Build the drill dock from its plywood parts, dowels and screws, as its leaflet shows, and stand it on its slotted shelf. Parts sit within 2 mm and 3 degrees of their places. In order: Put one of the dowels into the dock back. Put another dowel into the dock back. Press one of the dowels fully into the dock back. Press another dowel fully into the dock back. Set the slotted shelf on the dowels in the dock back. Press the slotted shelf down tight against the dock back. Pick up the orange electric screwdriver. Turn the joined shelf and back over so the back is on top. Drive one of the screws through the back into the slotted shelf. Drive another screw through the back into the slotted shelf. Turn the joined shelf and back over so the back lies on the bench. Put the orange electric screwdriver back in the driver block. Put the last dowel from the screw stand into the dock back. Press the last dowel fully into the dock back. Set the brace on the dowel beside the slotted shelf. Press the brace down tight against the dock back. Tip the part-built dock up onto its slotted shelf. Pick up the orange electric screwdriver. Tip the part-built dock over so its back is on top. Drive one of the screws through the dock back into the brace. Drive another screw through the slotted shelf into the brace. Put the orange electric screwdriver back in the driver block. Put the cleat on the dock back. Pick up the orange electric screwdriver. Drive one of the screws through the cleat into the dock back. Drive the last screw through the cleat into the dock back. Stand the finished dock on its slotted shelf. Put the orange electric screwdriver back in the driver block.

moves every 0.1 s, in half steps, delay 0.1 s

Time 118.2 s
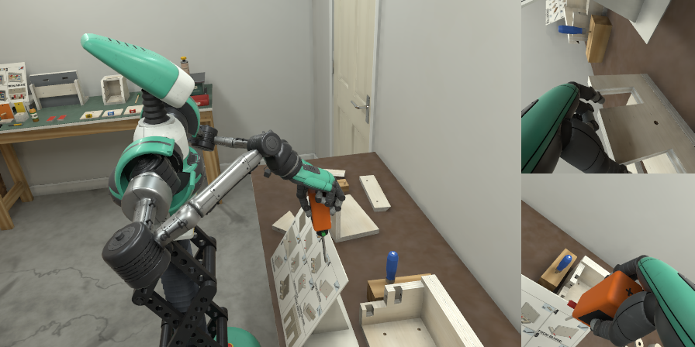C528 R522631456509600501599491509036t516519625i524570626m506570626r490543556l478542551e431616404 L539702587565574515478500597072t516512623i516394623m506456575r490460566l479461560e429662643

L515516505
L507510503
hold
hold
L500498500
hold
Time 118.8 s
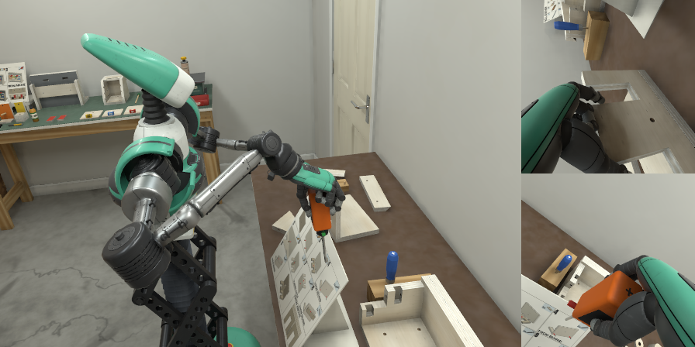C528 R522631456509600501599491509036t516519625i524570626m506570626r490543556l478542551e431616404 L541705588565574515478500597072t516512623i516394623m506456575r490460566l479461560e431663641

Rt501536488i498481494m500482493
hold
hold
hold
hold
hold
